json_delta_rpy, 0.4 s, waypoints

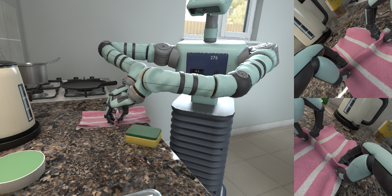R 440 -294 12, 26 11 -96, 72 -68 12, 3, tips 14 35 101, 17 49 103, 4 53 103. L 526 -236 12, -10 -19 -98, -51 85 -12, 3, tips 14 -35 101, 17 -49 103, 4 -53 103. Camera 1005 99 266, -87 -40 -28, -42 91 2

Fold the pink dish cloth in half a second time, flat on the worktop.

{"right": {"position": {"x": 0.6, "y": 1.0, "z": 1.5}, "rotation": {"roll": 0.1, "pitch": 0.2, "yaw": 0.0}, "grip": 0.01, "thumb": {"thumb_x": -0.1, "thumb_y": 6.3, "thumb_z": -1.8}, "index": {"index_x": 0.0, "index_y": -5.0, "index_z": -1.0}, "middle": {"middle_x": 0.0, "middle_y": -3.0, "middle_z": 0.0}}, "left": {"position": {"x": 0.2, "y": -0.3, "z": 1.1}, "rotation": {"roll": -0.3, "pitch": 0.0, "yaw": 0.4}, "grip": 0.01, "thumb": {"thumb_x": 0.0, "thumb_y": -5.0, "thumb_z": -1.0}, "index": {"index_x": 0.1, "index_y": 6.0, "index_z": -0.9}, "middle": {"middle_x": 0.0, "middle_y": 4.4, "middle_z": 0.0}}}
